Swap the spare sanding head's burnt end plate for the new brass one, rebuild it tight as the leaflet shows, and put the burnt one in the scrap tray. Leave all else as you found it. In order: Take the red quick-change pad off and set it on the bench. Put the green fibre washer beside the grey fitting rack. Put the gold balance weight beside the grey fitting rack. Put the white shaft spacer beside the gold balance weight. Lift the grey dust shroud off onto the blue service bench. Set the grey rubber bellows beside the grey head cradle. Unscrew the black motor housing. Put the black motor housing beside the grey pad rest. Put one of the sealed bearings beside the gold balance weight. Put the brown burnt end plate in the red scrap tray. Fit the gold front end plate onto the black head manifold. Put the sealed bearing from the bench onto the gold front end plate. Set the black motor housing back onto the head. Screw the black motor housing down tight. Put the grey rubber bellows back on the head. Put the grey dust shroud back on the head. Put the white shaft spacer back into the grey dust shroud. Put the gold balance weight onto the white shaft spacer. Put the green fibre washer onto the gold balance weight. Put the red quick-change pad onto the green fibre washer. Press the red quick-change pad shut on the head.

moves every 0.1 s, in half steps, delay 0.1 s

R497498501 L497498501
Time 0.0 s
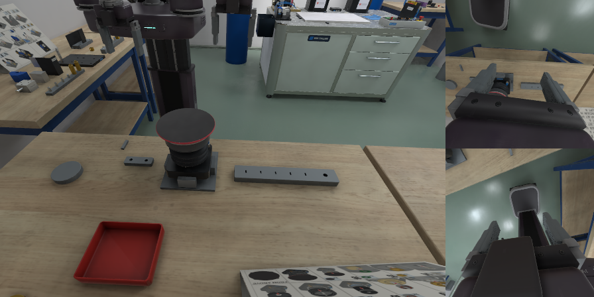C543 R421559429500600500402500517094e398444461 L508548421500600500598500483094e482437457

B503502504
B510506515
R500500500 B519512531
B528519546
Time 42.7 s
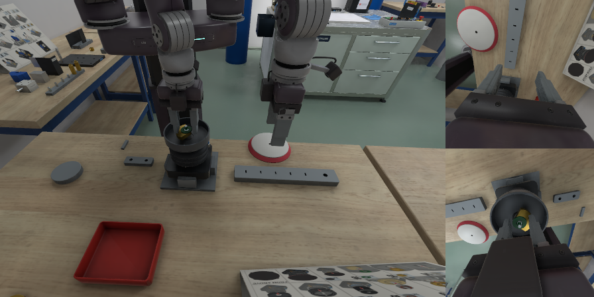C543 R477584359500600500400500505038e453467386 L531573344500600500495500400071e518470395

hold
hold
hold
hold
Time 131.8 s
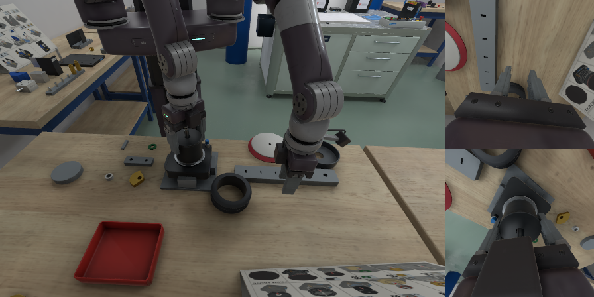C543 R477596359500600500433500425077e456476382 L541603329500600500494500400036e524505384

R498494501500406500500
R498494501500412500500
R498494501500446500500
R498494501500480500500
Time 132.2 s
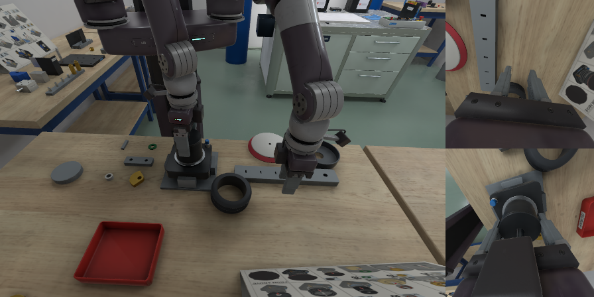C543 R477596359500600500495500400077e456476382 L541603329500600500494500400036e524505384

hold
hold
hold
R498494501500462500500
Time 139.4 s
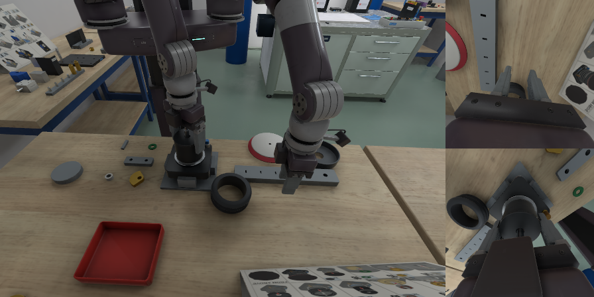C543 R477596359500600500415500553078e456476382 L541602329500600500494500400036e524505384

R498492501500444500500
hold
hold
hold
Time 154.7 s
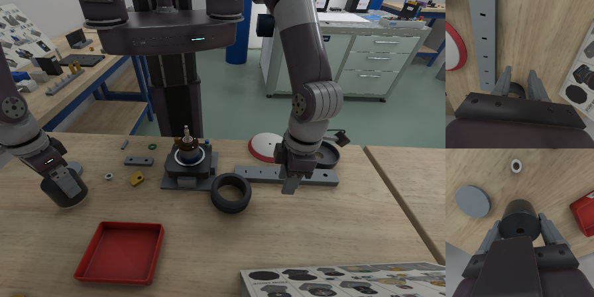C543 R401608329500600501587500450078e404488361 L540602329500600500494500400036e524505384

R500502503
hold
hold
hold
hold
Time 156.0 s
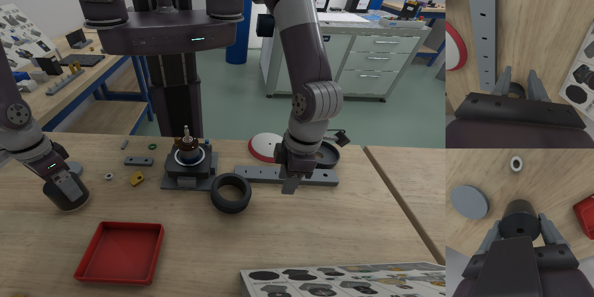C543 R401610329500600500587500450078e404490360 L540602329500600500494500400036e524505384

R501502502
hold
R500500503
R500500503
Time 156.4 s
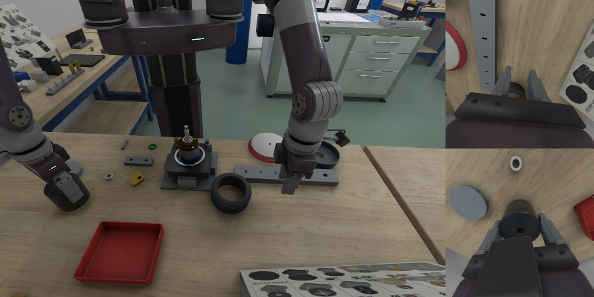C543 R401612329500600500587500450078e404491360 L540602329500600500494500400036e524505384

R501502502
R501500502
R501500502
R501496502
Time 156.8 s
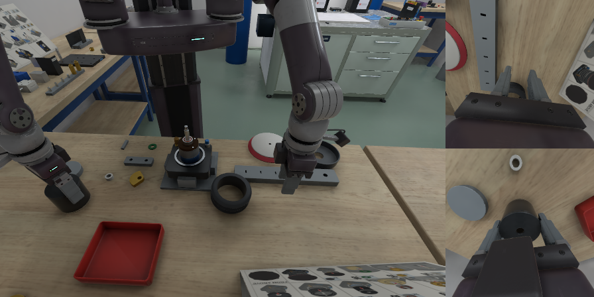C543 R401612329500600500587500450078e404492360 L540602329500600500494500400036e524505384

hold
hold
hold
R500496503
hold
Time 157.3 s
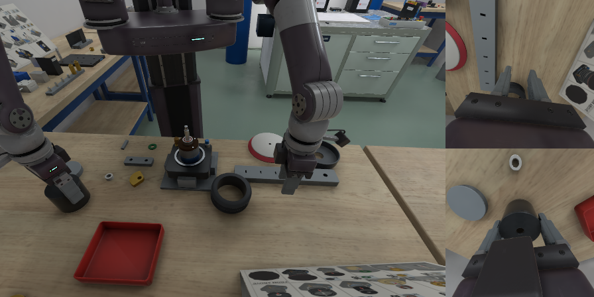C543 R401612329500600500587500450078e404492360 L540603329500600500494500400036e524505384

R500498503500500500514
R500498503500500500513
hold
hold
R501498502
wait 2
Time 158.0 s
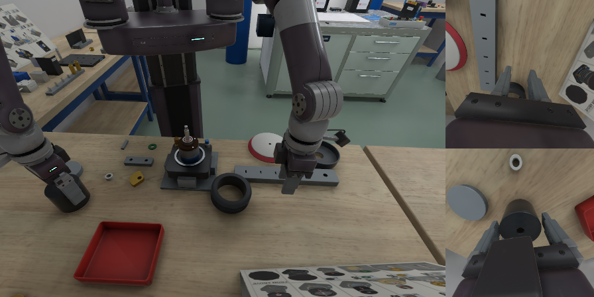C543 R401612329500600500587500450091e404492360 L541602329500600500494500400036e524505384

R500478503
R501454502
R501430504
R506418508500500500495
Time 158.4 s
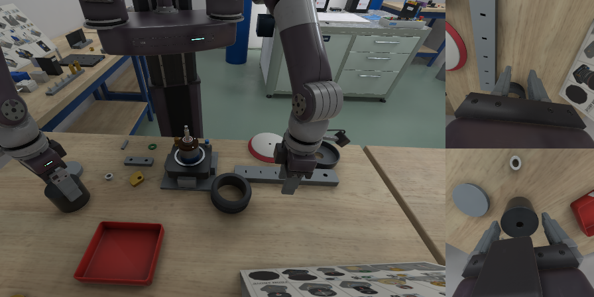C543 R401606329500600500587500450091e404488361 L540602329500600500494500400036e524505384

R525422513
R550434522500500500493
R569450527501498502500
R582464530503496500494
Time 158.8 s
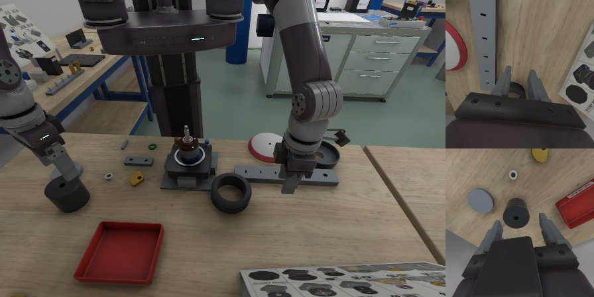C543 R407591332500600499587500450080e408474366 L540602329500600500494500400036e524505384

R586474529502496499500
R586476529502496499494
R585476530
R584476533500496497494
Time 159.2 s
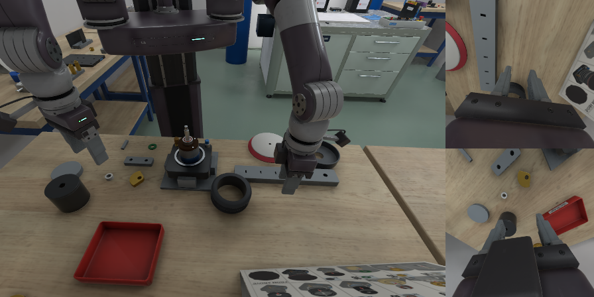C543 R425586338499600500588501453068e419468371 L541603329500600500494500400036e524505384

R584478536
R583478534502496499494
R583476532
R582476530502498499494
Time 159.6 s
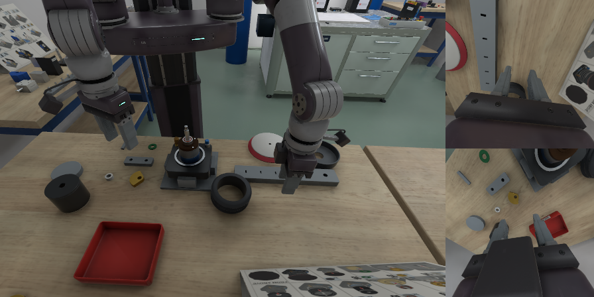C543 R441581344500600500589500455056e430463377 L541602329500600500494500400036e524505384

R580474531499496498500
R579476533499496498494
R580480534502496499500
R583488534502496499496
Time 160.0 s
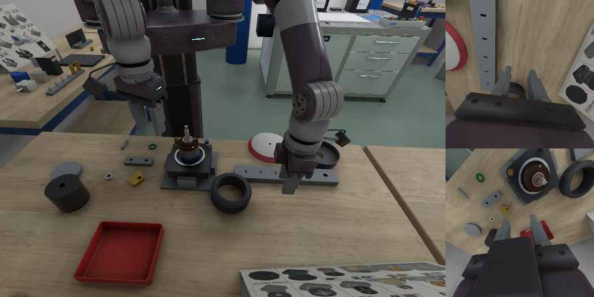C543 R457577350499600499590500457044e439460383 L541603329500600500494500400036e524505384

R580504537502494499500
R574520536500494497500
R549542527500496497500
R522558516
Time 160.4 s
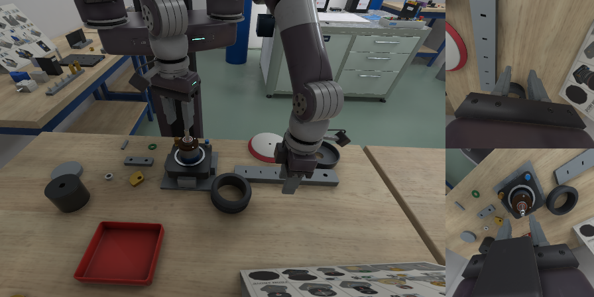C543 R475578358499600499592500460040e449462388 L541602329500600500494500400036e524505384

R506556508
R502542506
R501522504
R500506503
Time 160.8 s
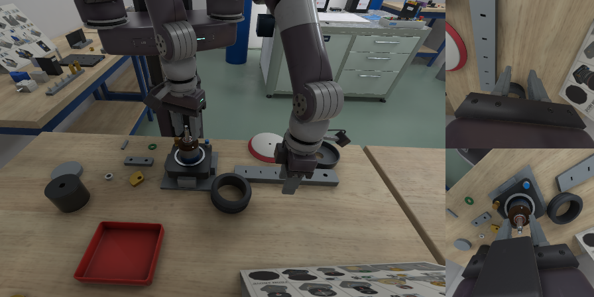C543 R477589359500600500592500461040e454470385 L541603329500600500494500400036e524505384

hold
hold
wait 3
R496500501
hold
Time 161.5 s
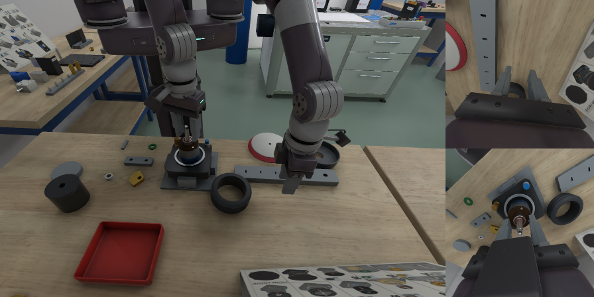C543 R477589359500600500592500461040e454471385 L541603329500600500494500400036e524505384

hold
hold
R498500501500500500496
R497504500
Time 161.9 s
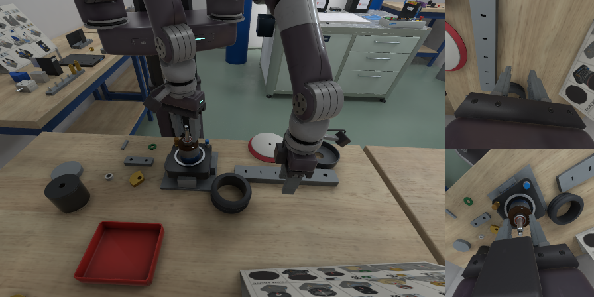C543 R477589359500600500592500461040e454471385 L541602329500600500494500400036e524505384

R496508498
R494510499
R494510499
R497506500
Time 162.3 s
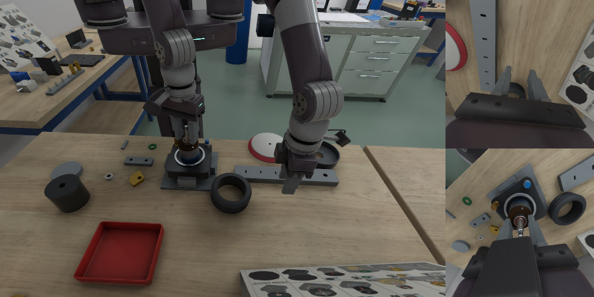C543 R476591358500600500592500461036e454472384 L541603329500600500494500400036e524505384

R498502501
R498502501
R498502501
R498502501
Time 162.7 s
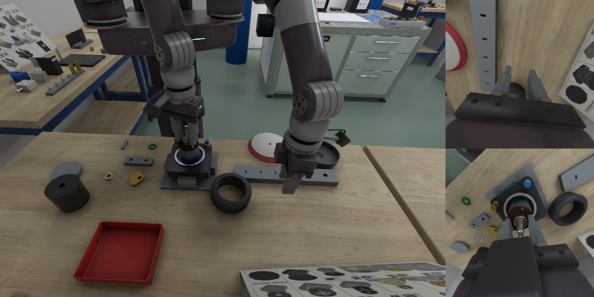C543 R476592358500600500592500461036e454473383 L541602329500600500494500400036e524505384

R498502501
R498502501
R498502501
hold
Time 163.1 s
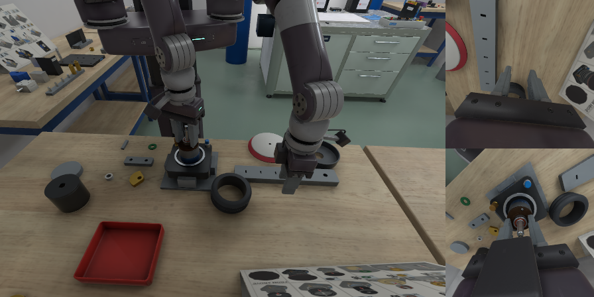C543 R476593358500600500592500461036e455474383 L541603329500600500494500400036e524505384

hold
R498498504
R498498504500500500464
R500498503
hold
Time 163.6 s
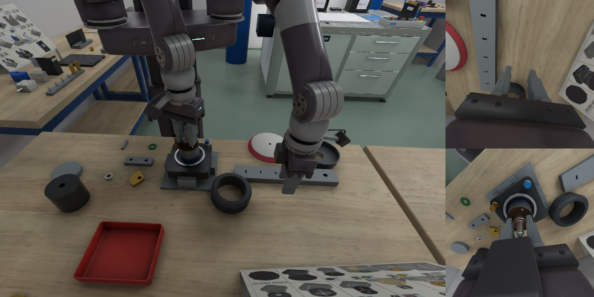C543 R476593358500600500592500461027e455474383 L541603329500600500494500400036e524505384

hold
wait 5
R498496501
R498494501
R498492501
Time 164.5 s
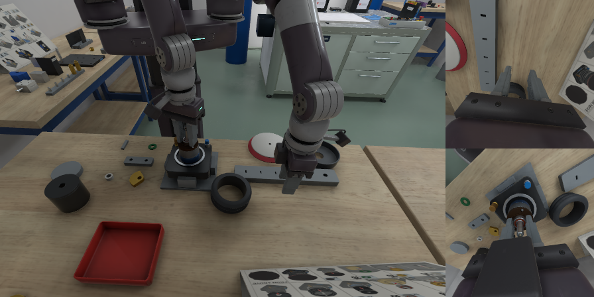C543 R476593358500600500592500461027e455474383 L541603329500600500494500400036e524505384

R498492501
R498494501
R497494502
R497494502
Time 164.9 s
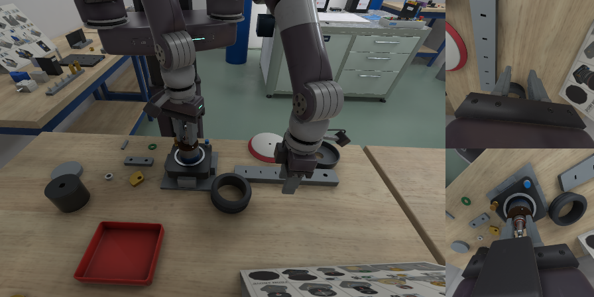C543 R476592358500600500592500461027e454473383 L541602329500600500494500400036e524505384

R497494502
hold
hold
hold
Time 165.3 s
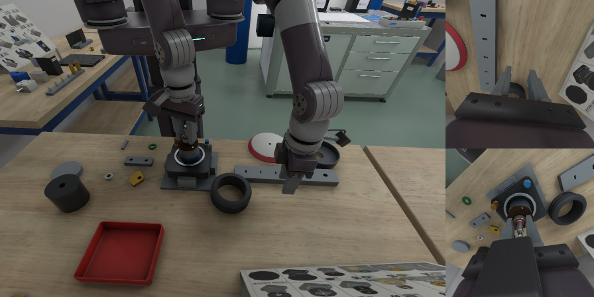C543 R476591358500600500592500461027e454472384 L541603329500600500494500400036e524505384

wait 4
R500494503
R500488503
R500486503
R501488502
R501490502
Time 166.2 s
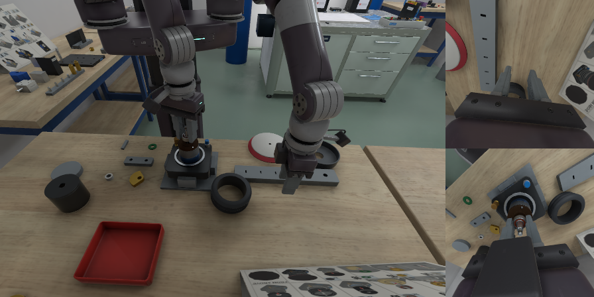C543 R476590358500600500592500461027e454471384 L541602329500600500494500400036e524505384

R500488503
R498488501
R498486501
R497486502
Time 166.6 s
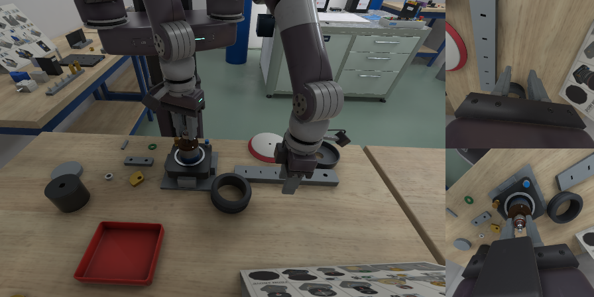C543 R477588358500600500592500461027e453470385 L541603329500600500494500400036e524505384

R497486502
R498488501
R498488501
R498488501
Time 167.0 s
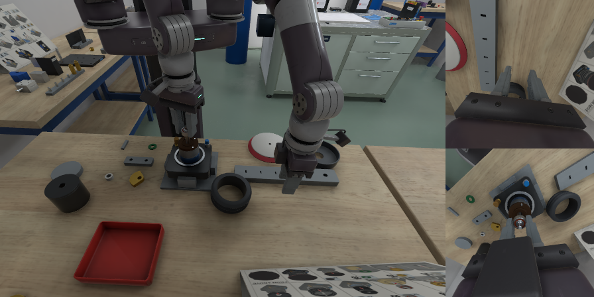C543 R477585358500600500592500461027e452468386 L541602329500600500494500400036e524505384

R498486501
R500486503
R500486503
R498486501
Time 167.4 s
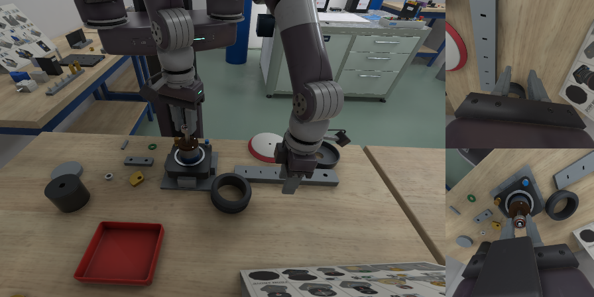C543 R477583358500600500592500461027e452466387 L541602329500600500494500400036e524505384

R497486500
R497486500
R498486501
R498486501
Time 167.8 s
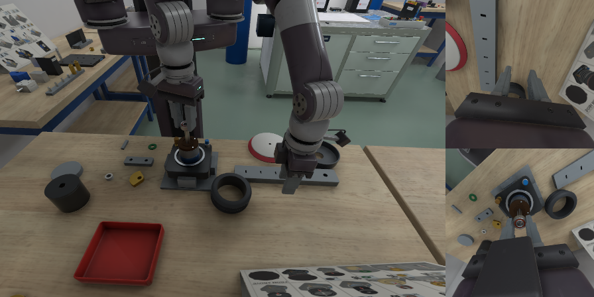C543 R477580358500600500592500461027e451464387 L541603329500600500494500400036e524505384

R498488501
R498488501
R498486501
R498486501
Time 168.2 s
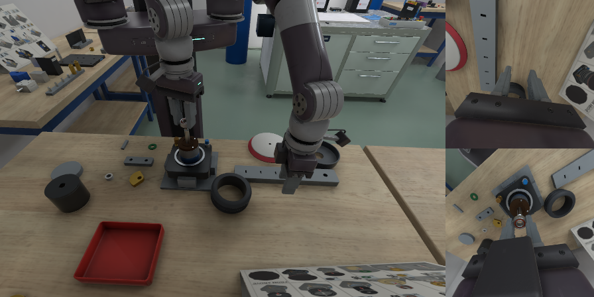C543 R477578358500600500592500461027e450463388 L541602329500600500494500400036e524505384

hold
R500496503
hold
hold
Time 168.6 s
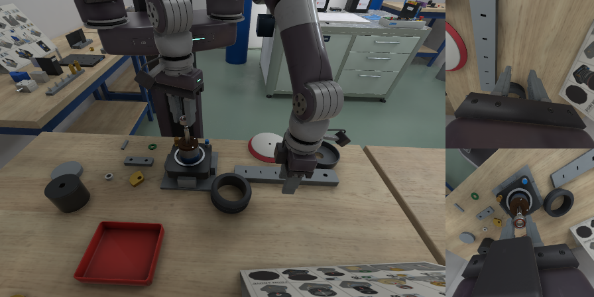C543 R477576358500600500592500461027e450462389 L541602329500600500494500400036e524505384

R480502490
R460504478
R439504467500502500500
R428504460
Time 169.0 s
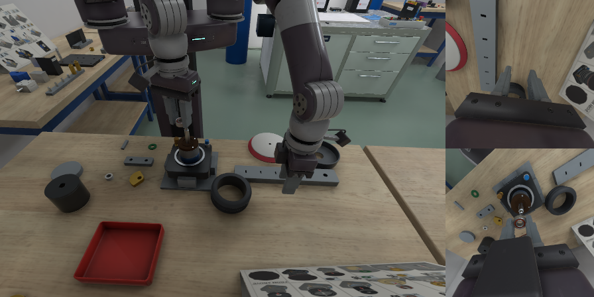C543 R474576357500600500592500461027e448462387 L541603329500600500494500400036e524505384

R423504456498504501500
R422506455
R422506452498502501500
R421508450498502501500
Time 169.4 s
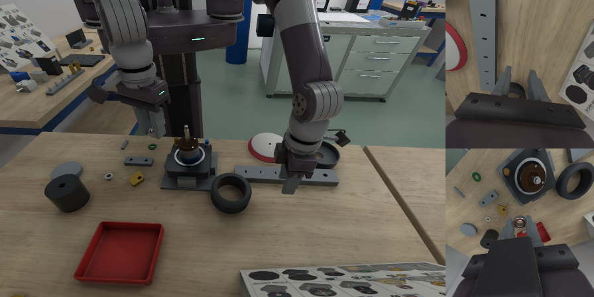C543 R457578346500600500591500459027e439462381 L541602329500600500494500400036e524505384

R421514450498504501500
R423524453
R435546459498504501500
R449566467498504501500
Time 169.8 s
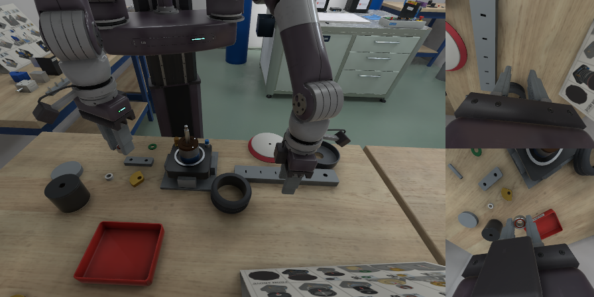C543 R441582336501600500590500457027e429466373 L541602329500600500494500400036e524505384

R467582480498504501500
R479590493498504501500
R486590498498504501500
R490588500497506500500
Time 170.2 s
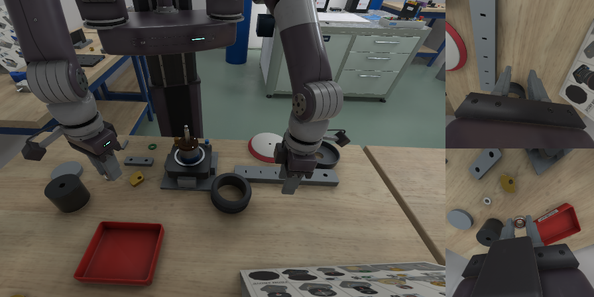C543 R433598331500600501589500454027e426480364 L541603329500600500494500400036e524505384

R493584498
R492574496497504500500
R492556496
R494538499498502501500
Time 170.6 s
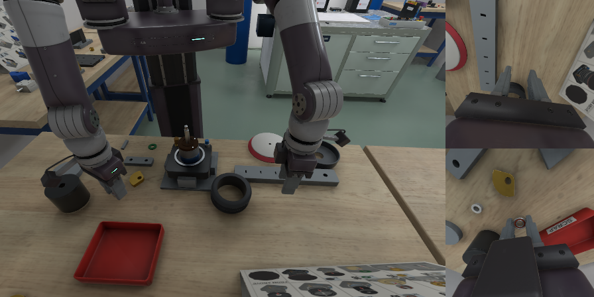C543 R431616330500600501587500451027e425496359 L541602329500600500494500400036e524505384

R497518502
hold
R500498503
hold
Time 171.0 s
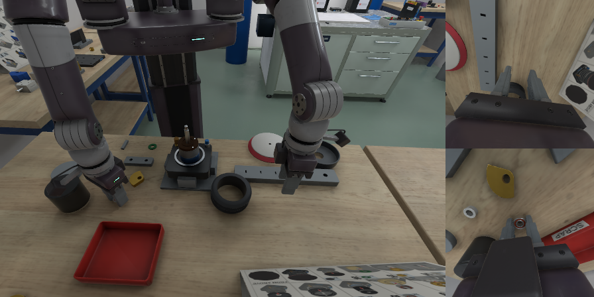C543 R430622330500600500587500451027e425501359 L541602329500600500494500400036e524505384

hold
R501500502
R501502502
R500502503
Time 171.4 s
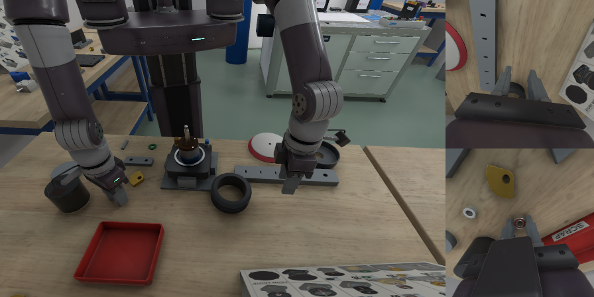C543 R430622330500600500587500451027e425501359 L541602329500600500494500400036e524505384

R500502503
R500502503
R500502503
R500502503
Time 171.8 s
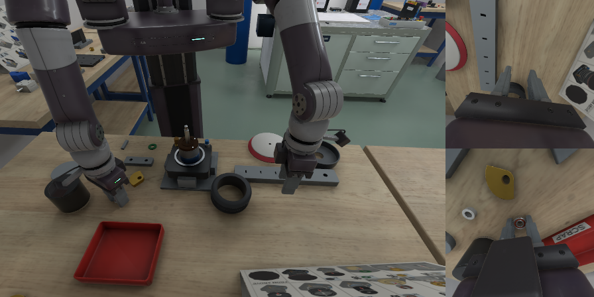C543 R430623330500600500587500451027e425502358 L541602329500600500494500400036e524505384

hold
R500498503
hold
hold
hold
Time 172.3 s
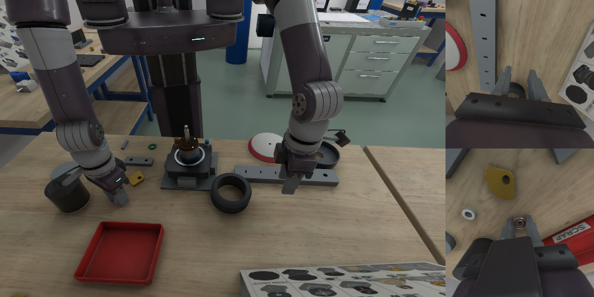C543 R430623330500600500587500451027e425502358 L541603329500600500494500400036e524505384

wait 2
R498498501500500500514
R498498501500500500513
R501498502
hold
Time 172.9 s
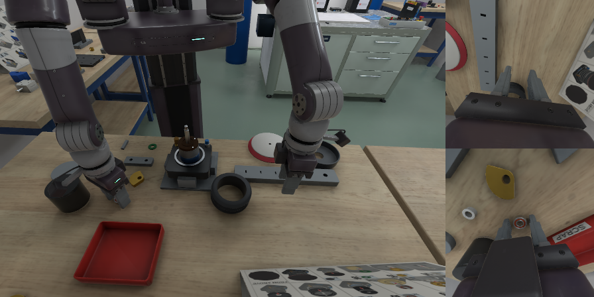C543 R430623330500600500587500451040e425502358 L541602329500600500494500400036e524505384

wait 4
R500498503
hold
hold
R501478502499500498504
R500454500499500498503
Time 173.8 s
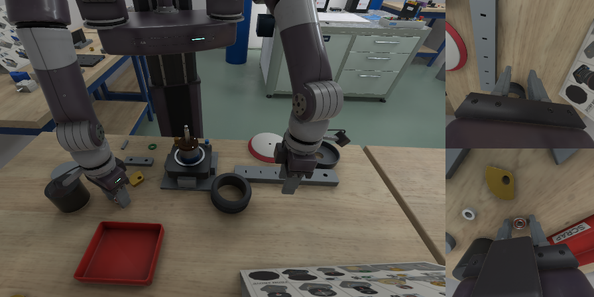C543 R431622330500600500587500451040e425502358 L541602329500600500494500400036e524505384

R503430500
R506416505
R513410510
R519412515501500502508
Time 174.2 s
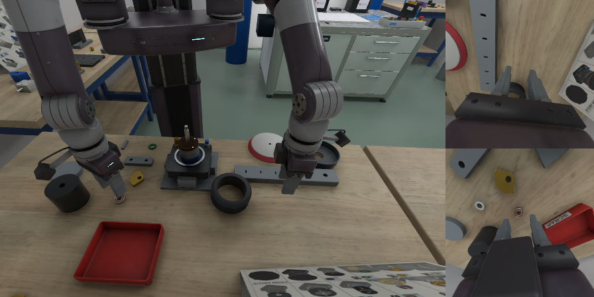C543 R432607330500600499587499450043e425490361 L541602329500600500494500400036e524505384

R534424524
R549436533502496499506
R561448539502494499500
R568454538502496499506
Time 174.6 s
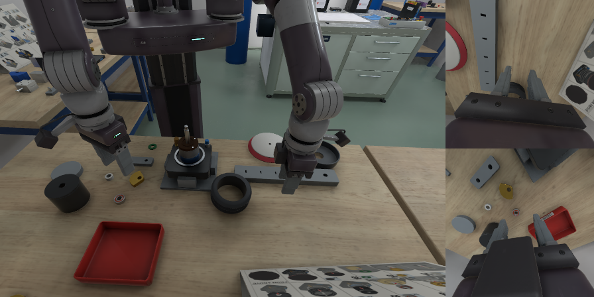C543 R440592335500600499588499452056e429475368 L541602329500600500494500400036e524505384

R569456540502496499500
R569454543502494499505
R567452544500494500500
R570454544500494500503
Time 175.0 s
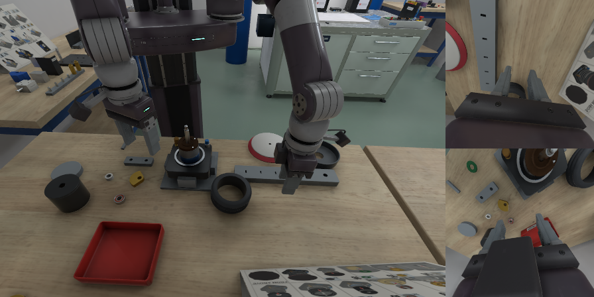C543 R454583344500600499589499455067e437467376 L541603329500600500494500400036e524505384

R574464546502494499500
R577478549503494500500
R575502551503494500500
R565524548502494499500
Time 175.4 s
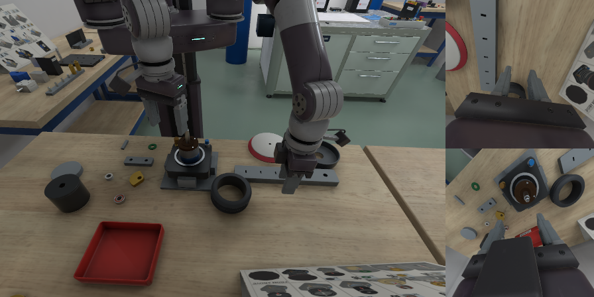C543 R470577353499600499591500459070e445462385 L541602329500600500494500400036e524505384

R540548535
R516562518
R502558506
R498542501
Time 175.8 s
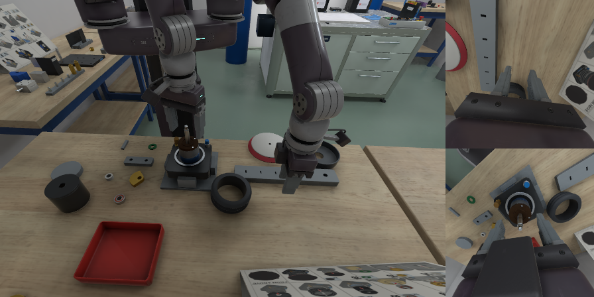C543 R477587359499600500592501461070e453468386 L541602329500600500494500400036e524505384

R498522501
hold
hold
hold
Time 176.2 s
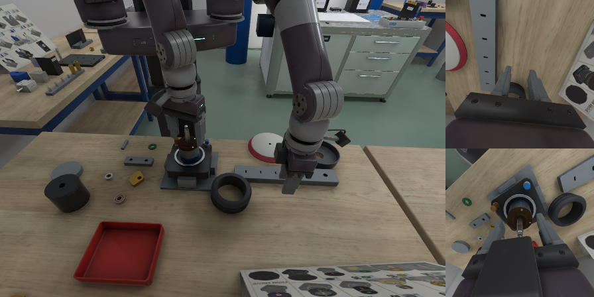C543 R477592359500600500592500461070e454473384 L541602329500600500494500400036e524505384

R497506500500500500496
R497512500
R497516500
R497516502
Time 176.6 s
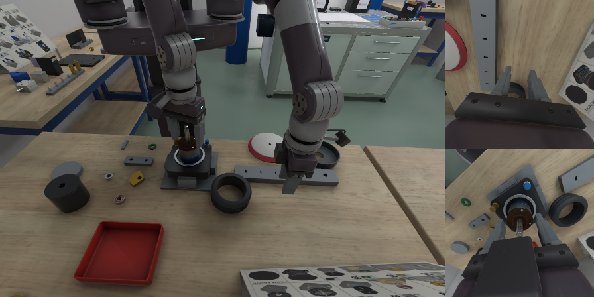C543 R477593359500600500592500461066e455474383 L541603329500600500494500400036e524505384

hold
R498502501
hold
hold
hold
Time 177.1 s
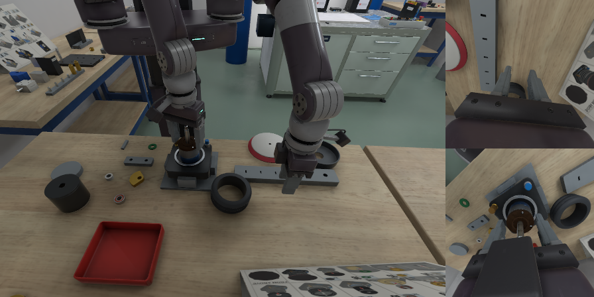C543 R477595359500600500592500461066e455476383 L541602329500600500494500400036e524505384

R498498501499500498460
R498498501500500500460
R497498502500500500460
R498498504500500500490
